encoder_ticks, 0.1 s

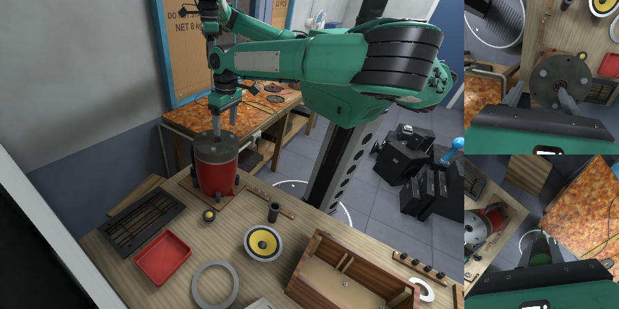R joints 115 57 -88 110 111 -106 -109, 499 -296 401, 0 0 -100, -26 -97 0, 29. L joints 108 13 -105 92 -72 79 10, 565 -25 252, 0 -1 -100, 90 44 0, 73. Torso joints 605. Base. Camera 837 516 602, -39 -69 -61, -88 46 4
3352,2701,1044,3303,3306,838,805,29,3282,2201,854,3095,1225,2946,2167,73,605,0,0,2048

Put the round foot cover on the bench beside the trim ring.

3352,2701,1044,3302,3307,838,805,0,3279,2201,852,3096,1222,2944,2167,73,605,0,0,2048
